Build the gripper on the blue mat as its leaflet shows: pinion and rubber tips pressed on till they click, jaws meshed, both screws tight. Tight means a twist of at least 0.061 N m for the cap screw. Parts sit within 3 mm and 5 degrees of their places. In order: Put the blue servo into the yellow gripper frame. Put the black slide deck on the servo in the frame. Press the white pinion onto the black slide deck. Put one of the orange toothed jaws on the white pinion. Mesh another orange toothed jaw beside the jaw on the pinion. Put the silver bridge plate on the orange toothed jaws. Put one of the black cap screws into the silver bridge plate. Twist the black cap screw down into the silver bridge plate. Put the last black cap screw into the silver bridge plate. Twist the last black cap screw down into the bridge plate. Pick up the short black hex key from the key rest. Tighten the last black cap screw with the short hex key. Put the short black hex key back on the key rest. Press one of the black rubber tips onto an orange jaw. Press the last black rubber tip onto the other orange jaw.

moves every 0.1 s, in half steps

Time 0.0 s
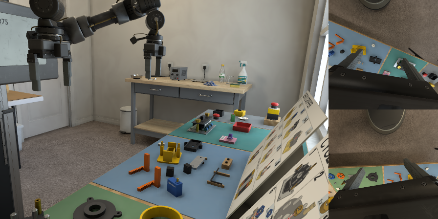C513 R421525419500600500529500596110e414449359 L489522495500600500529500596110e464446549

hold
B504500500
B514500500
B528500500
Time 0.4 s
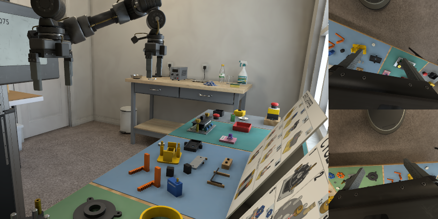C513 R423524418501600500529500596110e416449359 L492521494501600500529500596110e466446549

B542500499
B552500499
B560500499
B563500499
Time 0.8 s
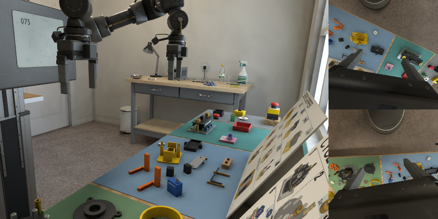C513 R449525410500600500530500596110e442449350 L518522486500600500530500596110e492446540

B562500499
B558500499
B552500499
B541500499
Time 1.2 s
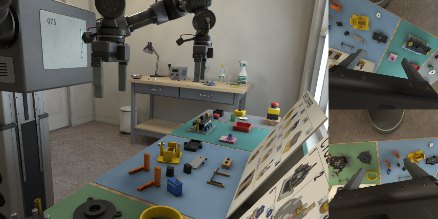C513 R469525404500600500530500595110e459449345 L537522480500600500530500595110e509446535

B528500499
B514500500
hold
hold
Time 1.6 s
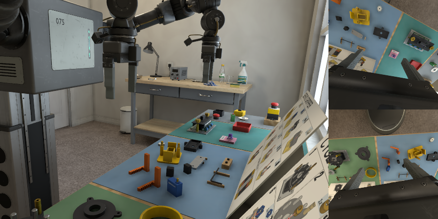C513 R473525402500600500530500595110e466449343 L542522478500600500530500595110e517446532

hold
hold
hold
hold
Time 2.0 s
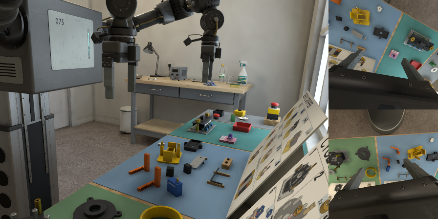C513 R473525402500600500530500595110e466449343 L542522478500600500530500595110e516446533

hold
hold
hold
hold
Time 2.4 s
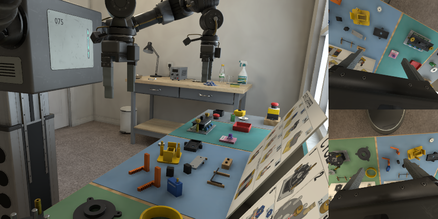C513 R473525403500600500530500595110e466449343 L542522478500600500530500595110e516446533

R512516496500506500460e500500500
R522532494500512500460e500500500
R539550490500520500460e500496504
R551562487500526500460e502492510
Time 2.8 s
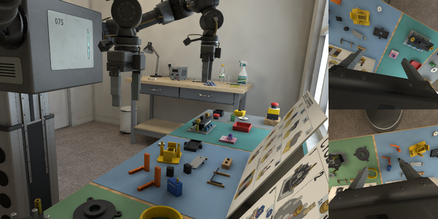C513 R478532401500600500538500592081e466449343 L542522478500600500530500595110e516446533

R561570484500528500460e509496515
R563574483501530498467e516518513
R566576482501530498500
R563576483501530498500
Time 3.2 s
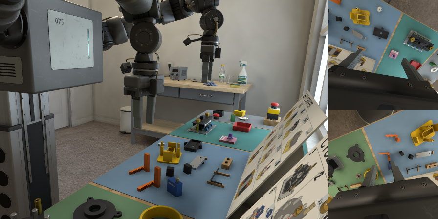C513 R490546398500600500556500583040e469452346 L542522478500600500530500595110e516446533

R562576482500530500500
R557574483500530500500
R557574483501530498500
R558570485499528497500
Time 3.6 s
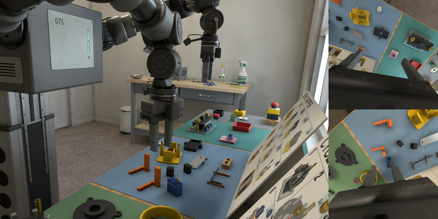C513 R502560395499600500571500570040e473464347 L542522478500600500530500595110e516446533

R550560489499524497500
R538544492501518498500
R521524496501510498500
hold
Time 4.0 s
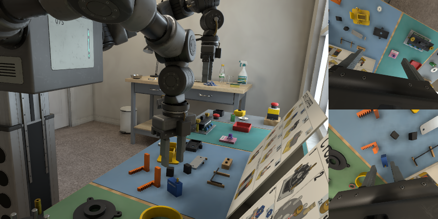C513 R508568393500600500578500562040e476471349 L542522478500600500530500595110e516446533

hold
R499498502500500500500
hold
R500500500
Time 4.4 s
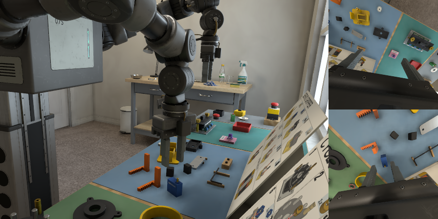C513 R508568393500600500578500562040e476471349 L542522478500600500530500595110e516446533

R500506500500500500494
R501516498
R503528499
R502540501500502500500
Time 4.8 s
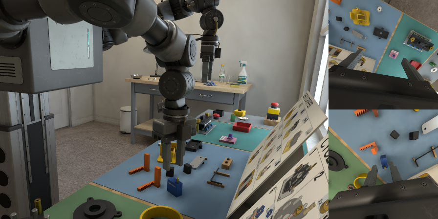C513 R509571393500600500578500562034e476473350 L542522478500600500530500595110e516446533

R502550501
R503552497
R502546494
R502536494
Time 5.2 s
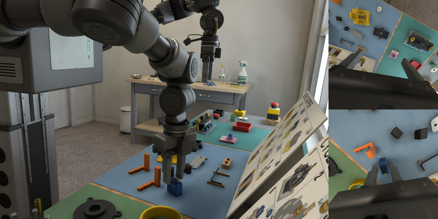C513 R509581393500600500579500562034e477480351 L542522478500600500530500595110e516446533

R502524496
hold
hold
hold
R498500499500500500466
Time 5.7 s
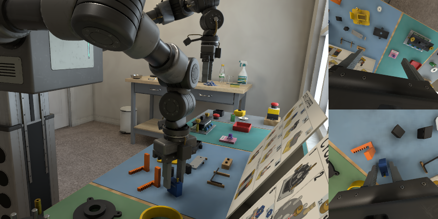C513 R509583392500600500579500562034e477482351 L542522478500600500530500595110e516446533

hold
hold
hold
hold
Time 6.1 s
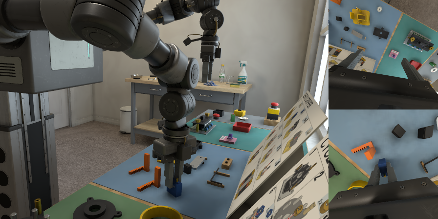C513 R509583392500600500579500562019e477482351 L542522478500600500530500595110e516446533

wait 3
R499482502
R498462504500502500500
R500434504
R500418504500504500500
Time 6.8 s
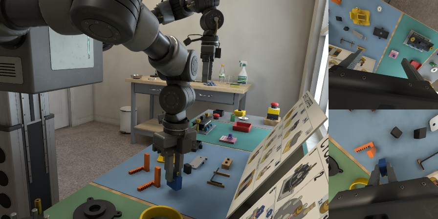C513 R509577393500600500579500561019e477478350 L542522478500600500530500595110e516446533

R500418515500506500500
R501430529500512500500
R502458553500522500500
R501478574500532500500
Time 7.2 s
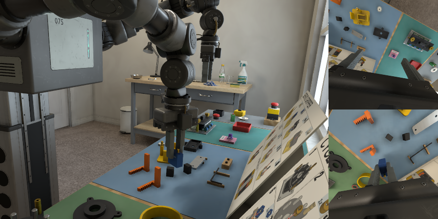C513 R510563398501600500584499554019e477470352 L542522478500600500530500595110e516446533

R498494588499538502500e528502568
R497496594500538500500e526492574
R499500595500538500500e525488586
R502500594500538500500e522498583
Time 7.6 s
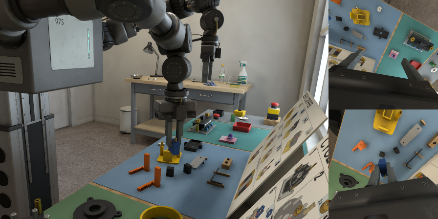C513 R509563418500600500596500529019e483469371 L542522478500600500530500595110e516446533

R505498591500540500500e519508579
R503498590501538498500e514508580
R501496591501538498500e511504583
R500494593501538498500e506496583
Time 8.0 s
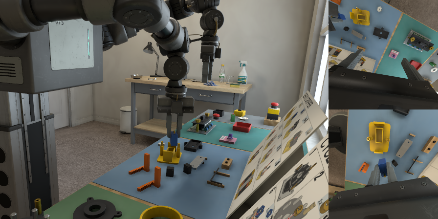C513 R510562433500600500600500507019e485470382 L542522478500600500530500595110e516446533

R499496591502540501500e503496586
R498504582500536500500e501506581
R501528561500526500500
R500552537501514498500
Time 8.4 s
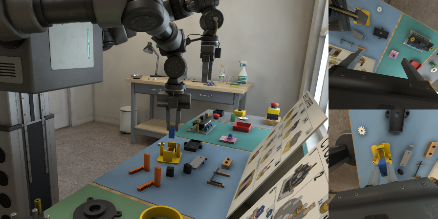C513 R510563449500600500599500483019e486471398 L542522478500600500530500595110e516446533

R498562514
R498552504
R498532499
R498514499500500500500
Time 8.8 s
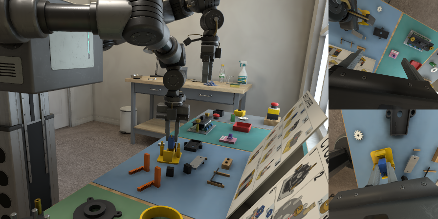C513 R510574450500600500598500481019e486479400 L542522478500600500530500595110e516446533

hold
hold
hold
R498502499
R497504501
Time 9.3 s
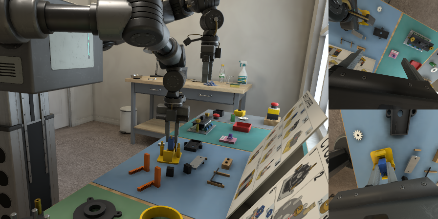C513 R510574450500600500598500481019e486479400 L542522478500600500530500595110e516446533

R497508503
R498508504
R498508504
R498506504
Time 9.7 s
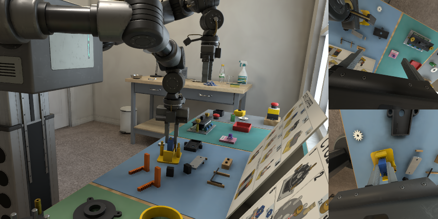C513 R509576451500600500598500481019e486480401 L542522478500600500530500595110e516446533

R499504502
hold
hold
hold
R499500497
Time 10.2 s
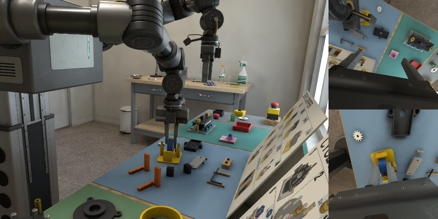C513 R509576451500600500598500481019e486481401 L542522478500600500530500595110e516446533

hold
hold
R500502500
R500504500
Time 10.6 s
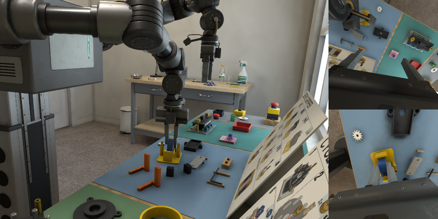C513 R509577451500600500598500481019e486481401 L542522478500600500530500595110e516446533

R500504500
R500506500
R502510501
R502512501
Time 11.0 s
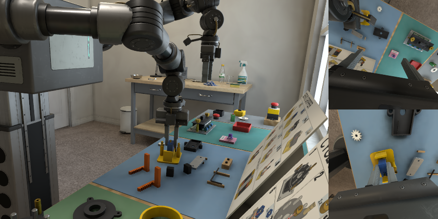C513 R509578451500600500598500481019e486482401 L542522478500600500530500595110e516446533

R500514500
R499514502
R497514501
R498510499
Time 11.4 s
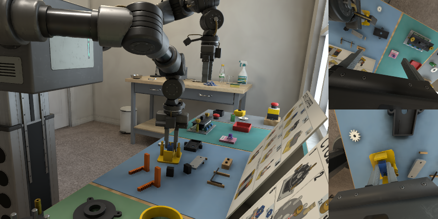C513 R509581451500600500598500481019e486484402 L542522478500600500530500595110e516446533

R500506500
R500504500
hold
hold
R500502500500500500515
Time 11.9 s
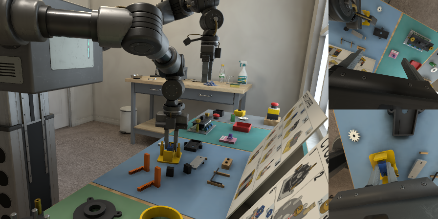C513 R509581451500600500598500481019e486484402 L542522478500600500530500595110e516446533

R500502500500500500508
hold
hold
hold
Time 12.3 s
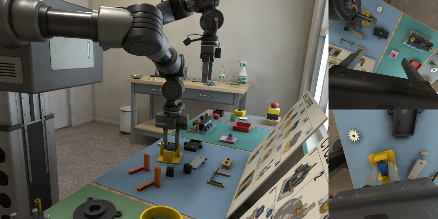C513 R509582451500600500598500481027e486485402 L542522478500600500530500595110e516446533

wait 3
R498482499
R497462501
R500434500
R500420500499500502503
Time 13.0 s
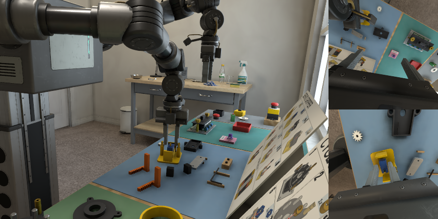C513 R509576451500600500598500481027e486480401 L542522478500600500530500595110e516446533

R499416491500498500500
R494428482500494500500
R485450463500482500500
R479470452499472502500
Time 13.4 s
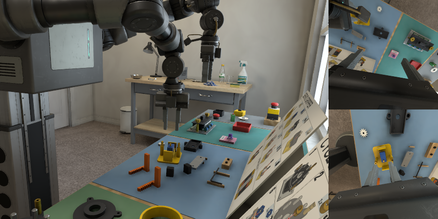C513 R508561447501600500599499488030e486468393 L542522478500600500530500595110e516446533

R483488463499478502500
R492496484
hold
R499500502
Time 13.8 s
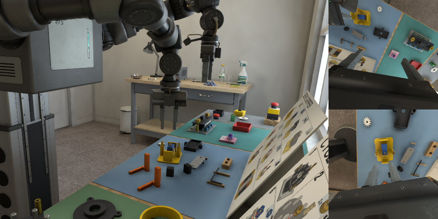C513 R506560443500600500600500495030e485468391 L542522478500600500530500595110e516446533

hold
R494498484500492500500 L498504499500504500486
R483494458500478500500 L494510498500512500500e500500500
R473490439500466500500 L493524497500522500500e498496499
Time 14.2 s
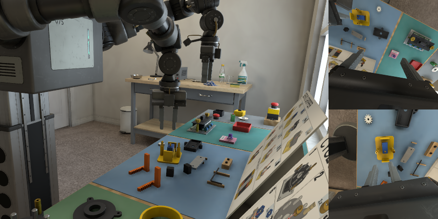C513 R505560441500600500600500501030e485467388 L541523478500600500533500595097e516446533

R470488433502462501500 L492534494500532500500
R467486434502462501500 L492542494500538500500
R466488436500462500500 L493548497500542500500
R466490436500462500500 L494550500500542500500
